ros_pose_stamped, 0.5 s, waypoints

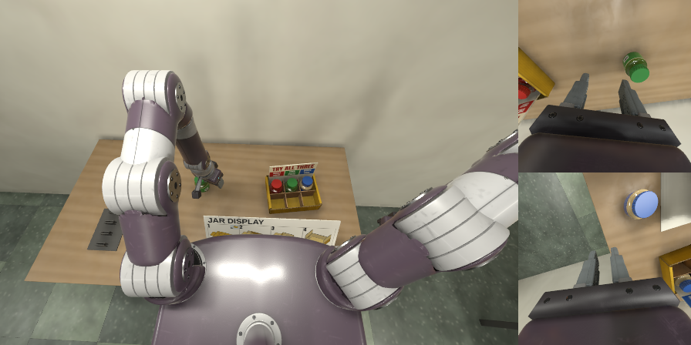R 207 -412 160, 0 0 -100, 16 99 0, 24. L 409 192 150, 19 -2 -98, 39 92 6, 55. Base. Camera 9 1 910, 51 1 -86, 3 -100 0
right_pose: {position: {x: 0.2072, y: -0.4121, z: 0.1600}, orientation: {x: 0.079, y: 0.997, z: 0.001, w: 0.000}}
right_gripper: {position: 0.0244}
left_pose: {position: {x: 0.4091, y: 0.1918, z: 0.1498}, orientation: {x: 0.200, y: 0.975, z: 0.009, w: 0.097}}
left_gripper: {position: 0.0553}
base: {forward: 0.0000, left: 0.0000, turn_left: 0.000}

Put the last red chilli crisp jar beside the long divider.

right_pose: {position: {x: 0.2072, y: -0.4121, z: 0.1604}, orientation: {x: 0.079, y: 0.997, z: 0.000, w: 0.000}}
left_pose: {position: {x: 0.3227, y: 0.3175, z: 0.1409}, orientation: {x: 0.298, y: 0.954, z: 0.013, w: 0.042}}
